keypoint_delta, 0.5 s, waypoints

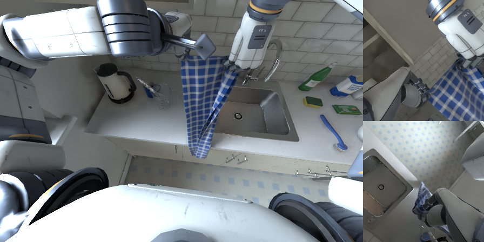R 169 235 332, -1 77 64, 3 64 -77, 0, tips 14 39 125, 22 49 125, 3 47 126, -13 47 122, -27 49 109. L 9 216 344, 16 90 40, -33 43 -84, 0, tips 17 -35 125, 23 -49 125, 4 -47 126, -13 -47 122, -28 -49 109. Head 7 61. Camera 1606, 0 88 48, 100 0 0

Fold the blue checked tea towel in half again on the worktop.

R500451500t504528487i497484493m501493496r500500500l500500500 L500451500t501475490i497513495m500506496r500500500l500500500
